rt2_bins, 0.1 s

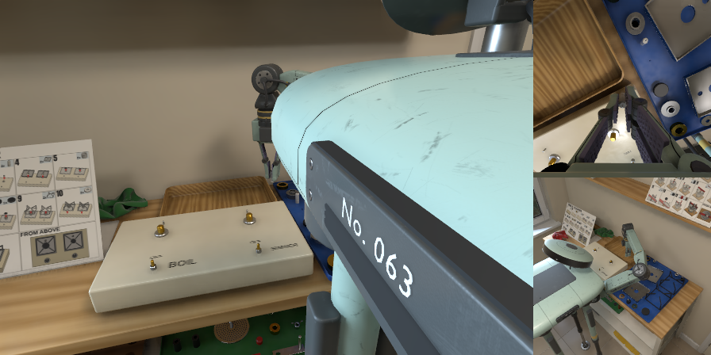R 660 115 146, 0 -1 -100, -42 -91 0, 9. Base. Camera -74 233 443, 91 -13 -39, -15 -99 -4

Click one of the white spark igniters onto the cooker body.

0 123 145 128 128 128 128 241 128 128 128
